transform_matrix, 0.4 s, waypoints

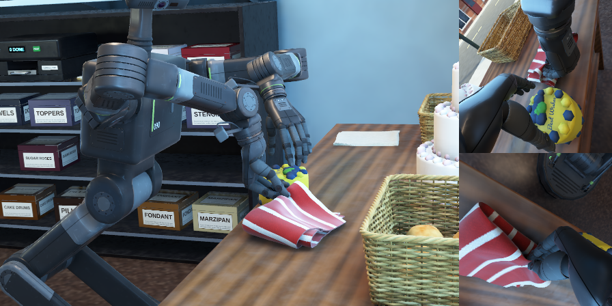R 486 -226 859, 81 -5 -59, -57 21 -80, 0, tips 15 42 124, 22 52 126, 4 49 126, -13 47 122, -27 49 109. L 447 -86 912, 0 1 -100, -67 74 0, 96, tips 15 13 123, 21 -105 124, 4 -107 125, -13 -107 122, -28 -104 102. Camera 900 -1663 1315, -34 91 -23, 94 33 -6
right matrix: -0.168 -0.566 0.807 0.486 -0.975 0.215 -0.052 -0.226 -0.144 -0.796 -0.588 0.859; gripper: 0.000; thumb: 0.015 0.042 0.124; index: 0.022 0.052 0.126; middle: 0.004 0.049 0.126; ring: -0.013 0.047 0.122; little: -0.027 0.049 0.109
left matrix: -0.743 -0.670 0.000 0.447 -0.670 0.743 0.006 -0.086 -0.004 0.004 -1.000 0.912; gripper: 0.096; thumb: 0.015 0.013 0.123; index: 0.021 -0.105 0.124; middle: 0.004 -0.107 0.125; ring: -0.013 -0.107 0.122; little: -0.028 -0.104 0.102

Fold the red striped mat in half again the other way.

right matrix: -0.074 -0.652 0.755 0.477 -0.997 0.053 -0.052 -0.215 -0.006 -0.757 -0.654 0.844; thumb: 0.022 0.087 0.096; index: 0.017 0.023 0.111; middle: 0.005 0.035 0.118; ring: -0.012 0.047 0.122
left matrix: -0.743 -0.670 0.000 0.447 -0.670 0.743 0.005 -0.086 -0.004 0.004 -1.000 0.912; thumb: 0.015 0.013 0.122; index: 0.021 -0.106 0.124; ring: -0.013 -0.107 0.121; little: -0.028 -0.104 0.103
